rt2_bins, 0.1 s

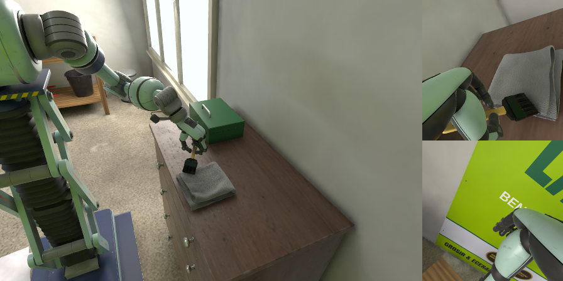R 446 87 506, 0 0 -100, 100 0 0, 96, tips 15 -12 123, 21 106 124, 4 106 125, -13 107 122. L 203 542 67, -1 0 -100, -68 -73 0, 4, tips 18 -32 107, 18 -59 108, 6 -45 63, -10 -42 56. Camera 861 319 609, -75 33 -57, 39 92 2

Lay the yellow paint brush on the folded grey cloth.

0 128 128 128 128 128 128 0 128 128 128 128 128 128 128 128 128 128 128 128 145 129 128 128 128 128 255 128 128 128 128 128 128 128 128 128 128 128 128
